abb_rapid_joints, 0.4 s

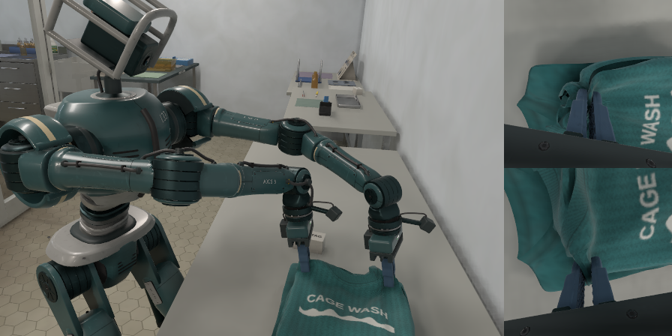R joints 94 -14 -109 64 89 -72 60, 485 135 911, 23 -1 -97, 32 -94 9, 10. L joints 86 20 -96 48 87 -70 -148, 666 189 913, 23 -1 -97, 3 -100 2, 5. Torso joints 401. Base. Camera 789 -610 1468, -49 79 -37, 84 54 3
T_ROB_R: MoveAbsJ [94.1,-13.5,-108.5,64.4,88.8,-72.3,60.0], vmax, fine, tool0;
T_ROB_R: g_MoveTo 10.4;
T_ROB_L: MoveAbsJ [86.4,19.7,-96.2,48.0,86.6,-70.5,-148.3], vmax, fine, tool0;
T_ROB_L: g_MoveTo 5.0;
Set_torso [400.8];
Set_base [0.0,0.0,0.0];

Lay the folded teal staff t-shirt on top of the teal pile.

T_ROB_R: MoveAbsJ [92.2,-13.0,-108.1,64.1,88.3,-70.0,59.9], vmax, fine, tool0;
T_ROB_R: g_MoveTo 7.0;
T_ROB_L: MoveAbsJ [85.7,18.7,-97.2,46.4,85.6,-71.4,-148.6], vmax, fine, tool0;
T_ROB_L: g_MoveTo 0.0;
Set_base [-0.1,0.2,0.0];
